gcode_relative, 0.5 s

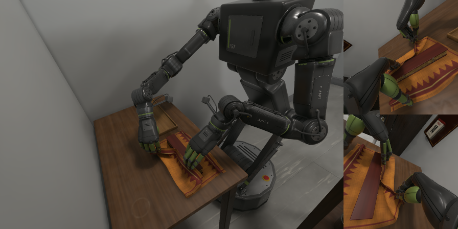R 566 56 57, -1 1 -100, 35 94 0, 0, tips 15 42 126, 21 52 126, 4 48 126, -13 47 121, -27 49 110. L 441 166 50, 1 -11 -99, -100 -1 -1, 96, tips 16 13 123, 21 -106 124, 4 -106 125, -12 -107 121, -28 -104 102. Base. Camera 652 504 549, -29 -75 -60, -88 45 -14

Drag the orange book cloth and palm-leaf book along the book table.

T1 G91 G1 X-16.2 Y-10.2 Z22.9 A1.1 B1.2 C-16.3 S0.0
